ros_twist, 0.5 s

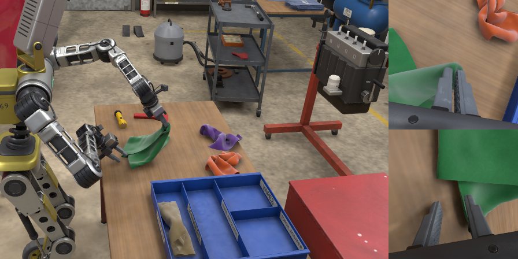R 374 -19 31, 70 14 -70, 71 0 71, 32. L 558 -51 208, 51 13 -85, 24 -97 0, 5. Base. Camera 225 -1705 1130, 24 84 -49, 97 -23 7

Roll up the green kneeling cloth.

right_twist: {linear: {x: 0.017, y: -0.003, z: -0.006}, angular: {x: 0.00, y: 0.00, z: 0.00}}
right_gripper: {position: 0.032}
left_twist: {linear: {x: 0.000, y: 0.000, z: 0.000}, angular: {x: 0.00, y: 0.00, z: 0.00}}
left_gripper: {position: 0.007}
cmd_vel: {linear: {x: 0.000, y: 0.000}, angular: {z: 0.000}}
